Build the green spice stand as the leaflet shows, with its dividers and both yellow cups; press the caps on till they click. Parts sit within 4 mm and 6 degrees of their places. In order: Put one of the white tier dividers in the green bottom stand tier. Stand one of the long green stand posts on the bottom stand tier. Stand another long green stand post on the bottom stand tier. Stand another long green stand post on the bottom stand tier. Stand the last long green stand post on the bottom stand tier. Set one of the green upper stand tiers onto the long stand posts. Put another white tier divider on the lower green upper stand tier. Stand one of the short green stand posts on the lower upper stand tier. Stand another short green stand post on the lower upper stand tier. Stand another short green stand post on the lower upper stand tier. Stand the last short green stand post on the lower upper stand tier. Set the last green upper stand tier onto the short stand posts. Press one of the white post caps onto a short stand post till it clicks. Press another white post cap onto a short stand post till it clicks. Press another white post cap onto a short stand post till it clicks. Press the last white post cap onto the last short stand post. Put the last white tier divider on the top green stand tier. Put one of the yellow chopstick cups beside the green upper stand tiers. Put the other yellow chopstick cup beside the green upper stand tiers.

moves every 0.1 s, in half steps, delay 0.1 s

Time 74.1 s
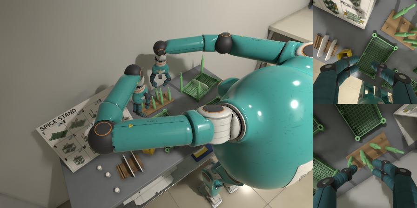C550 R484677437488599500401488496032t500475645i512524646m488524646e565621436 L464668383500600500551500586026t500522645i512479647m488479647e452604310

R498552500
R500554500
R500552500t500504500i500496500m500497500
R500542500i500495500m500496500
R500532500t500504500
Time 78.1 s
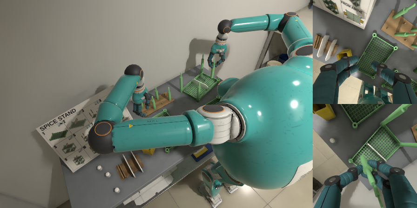C550 R571677473489599496401489500000t500489644i512514646m488499643e649620467 L464668383500600500551500586026t500522645i512479647m488479647e452604310

R559526533
R534524517i500476488
R513516507
hold
R500500500i500475487m500503502
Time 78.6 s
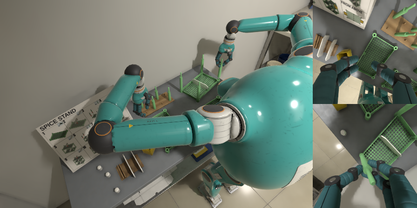C550 R583683479490599495401490501000t500489644i512514646m488499643e661620464 L464668383500600500551500586026t500522645i512479647m488479647e452604310

hold
hold
R502504502
R504508504498500502500
R505510506496500504500
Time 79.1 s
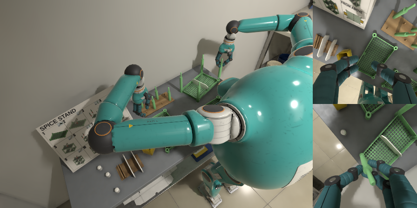C550 R583683479490599495401490501000t500489644i512514646m488499643e661620464 L464668383500600500551500586026t500522645i512479647m488479647e452604310

R505510506496500504500
R502510504m500504502
R500510500
R500512500
R500512500i500474486m500505503
